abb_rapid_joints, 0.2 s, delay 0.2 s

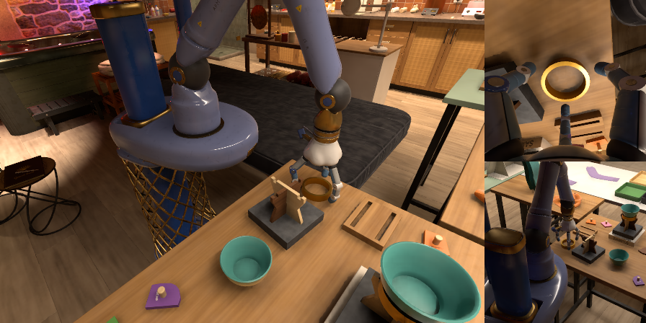R joints -3 33 -2 122 3 25 -27, 443 7 26, -1 0 -100, 91 42 0, 100, tips 0 -58 147, 50 29 147, -50 29 147. Torso joints 584. Base. Camera 544 -534 488, -43 69 -59, 87 50 -5
MoveAbsJ [-3.1,33.3,-2.5,122.0,3.3,25.1,-26.5], vmax, fine, tool0;
g_MoveTo 100.4;
Set_thumb [0.0,-58.2,146.5];
Set_index [50.3,29.2,146.8];
Set_middle [-50.3,29.3,146.8];
Set_torso [584.0];
Set_base [0.0,0.0,0.0];

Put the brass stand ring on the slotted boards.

MoveAbsJ [-2.8,34.1,-2.3,122.0,3.4,24.3,-26.7], vmax, fine, tool0;
g_MoveTo 100.8;
Set_thumb [0.0,-58.3,146.5];
Set_index [50.9,28.7,146.7];
Set_middle [-50.5,29.5,146.8];
